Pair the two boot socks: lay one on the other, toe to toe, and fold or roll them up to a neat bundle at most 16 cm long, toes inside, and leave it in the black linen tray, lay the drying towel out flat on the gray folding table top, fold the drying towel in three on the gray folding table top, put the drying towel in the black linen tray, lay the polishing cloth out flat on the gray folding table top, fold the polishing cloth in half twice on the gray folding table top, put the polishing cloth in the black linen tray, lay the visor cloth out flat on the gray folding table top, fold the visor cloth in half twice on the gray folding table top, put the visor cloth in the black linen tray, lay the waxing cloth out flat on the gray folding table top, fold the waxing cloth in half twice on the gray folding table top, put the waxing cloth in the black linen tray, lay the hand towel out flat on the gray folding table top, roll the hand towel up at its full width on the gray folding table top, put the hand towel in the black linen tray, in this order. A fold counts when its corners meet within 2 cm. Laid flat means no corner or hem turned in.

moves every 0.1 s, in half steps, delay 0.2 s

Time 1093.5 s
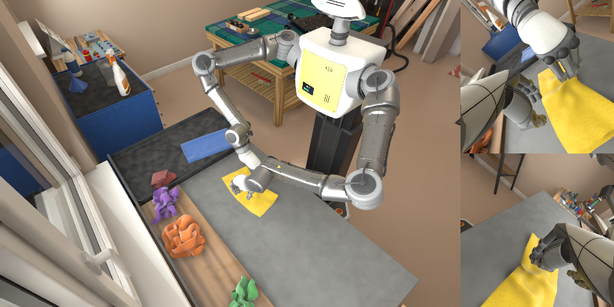C547 R511751449498600499565501424000t519550633i526556635m506555634r489557632e461645527 L498745422498600500565501424036t514476634i525424635m507423635r489423632e590673368

Ri499512500m500512501r500510500
Rm500503499r500503499
Ri499503500
hold
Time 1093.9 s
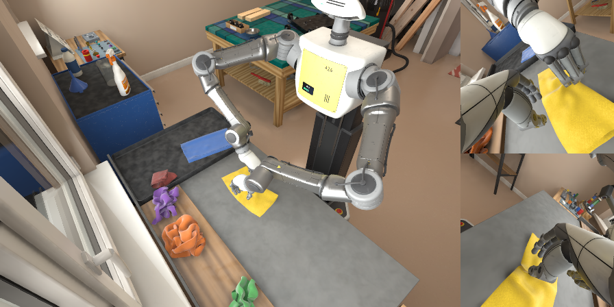C547 R511751449498600499565501424029t515528634i525573635m506574636r489574631e461645527 L498745422498600500565501424036t514476634i525424635m507423635r489423632e590673368

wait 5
R499504502500502500500
R494512501
R488520499500504500500
R487526498500504500500
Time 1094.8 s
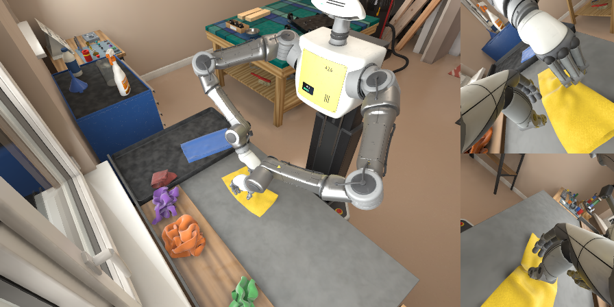C547 R511751449498600499564501423032t515526634i525575636m506575635r489575631e461646527 L498745422498600500565501424036t514476634i525424635m507423635r489423632e590673368

R491530499500504500500
R497534500
R502532501
R502530501
